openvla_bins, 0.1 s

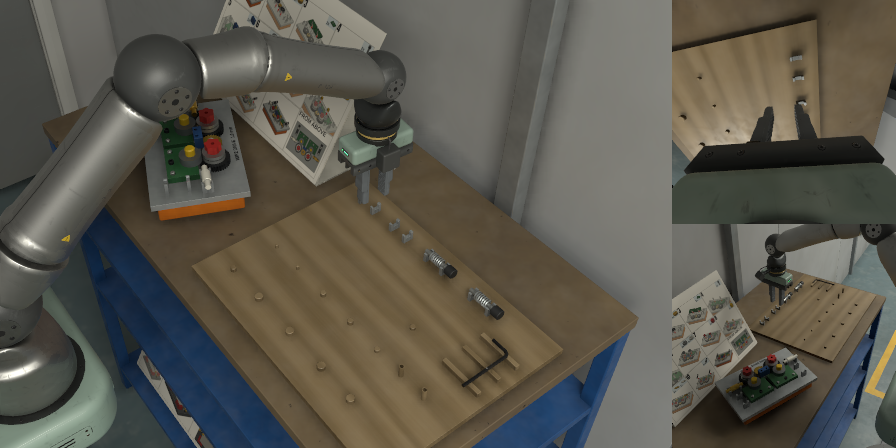R 61 -54 1385, -1 71 71, 85 -37 38, 30. Base. Camera 1040, 0 -71 -71

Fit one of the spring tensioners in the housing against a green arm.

143 138 120 128 125 125 69 128 128 128
